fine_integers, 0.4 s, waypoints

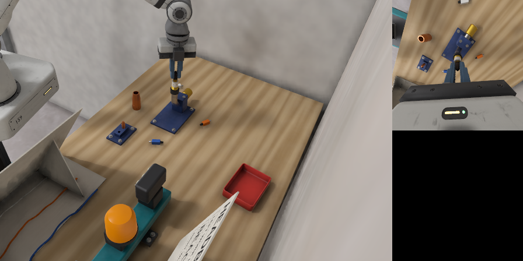R 599 213 190, 0 0 -100, 89 46 0, 10. Base. Camera 873 -671 852, -15 70 -70, 96 28 8
59931,21305,18985,16341,26827,15,1034,0,0,0

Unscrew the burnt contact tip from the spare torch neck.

59864,21346,18962,1352,31392,17,46,-8,0,0
